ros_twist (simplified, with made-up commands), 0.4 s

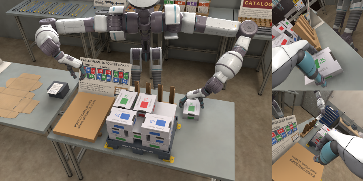R 475 -421 1086, 0 0 -100, 12 99 0, 20, tips 22 38 153, 30 78 155, 6 78 154. L 448 328 785, 0 0 -100, 15 99 0, 119, tips 22 14 152, 30 -128 154, 5 -131 155. Base. Camera 1657 38 2035, -74 -6 -67, -4 100 -5

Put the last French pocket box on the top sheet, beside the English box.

right_twist: {linear: {x: 0.000, y: 0.000, z: 0.000}, angular: {x: 0.00, y: 0.00, z: 0.00}}
right_gripper: {position: 0.020}
right_thumb: {thumb_x: 0.000, thumb_y: 0.000, thumb_z: 0.000}
right_index: {index_x: 0.000, index_y: 0.000, index_z: 0.000}
right_middle: {middle_x: 0.000, middle_y: 0.000, middle_z: 0.000}
left_twist: {linear: {x: 0.000, y: -0.001, z: -0.036}, angular: {x: 0.00, y: 0.00, z: 0.01}}
left_gripper: {position: 0.119}
left_thumb: {thumb_x: 0.000, thumb_y: 0.000, thumb_z: 0.000}
left_index: {index_x: 0.000, index_y: 0.000, index_z: 0.000}
left_middle: {middle_x: 0.000, middle_y: 0.000, middle_z: 0.000}
cmd_vel: {linear: {x: 0.000, y: 0.000}, angular: {z: 0.000}}
